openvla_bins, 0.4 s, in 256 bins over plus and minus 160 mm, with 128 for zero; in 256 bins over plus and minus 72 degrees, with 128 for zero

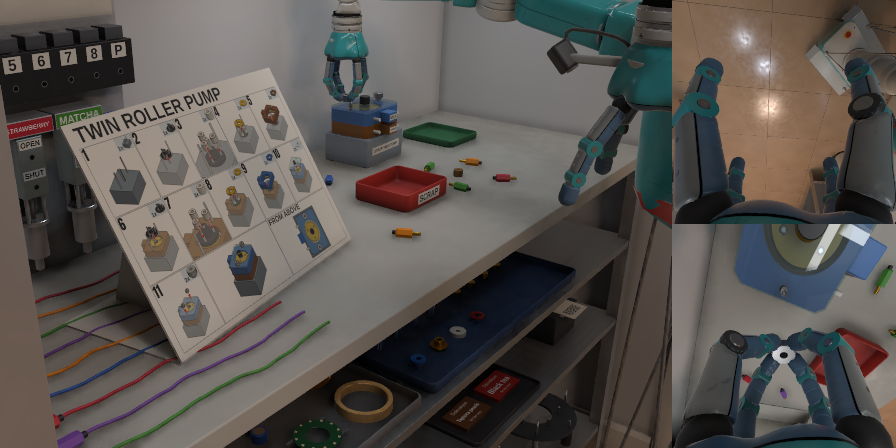R 20 -256 1513, -1 93 38, 52 33 -79, 14, tips 0 -14 121, 13 0 121, 0 14 121, -14 0 121. L 272 -32 667, 0 93 37, -19 -37 91, 126, tips 0 73 123, 73 0 123, 0 -73 123, -73 0 123. Base. Camera 484, 1 -93 -37

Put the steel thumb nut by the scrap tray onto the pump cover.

136 111 156 128 87 110 0 128 128 128 128 128 128 128 128 128 128 128 128 128 128 128 128 128 128 255 128 128 128 128 128 128 128 128 128 128 128 128 128 128 128
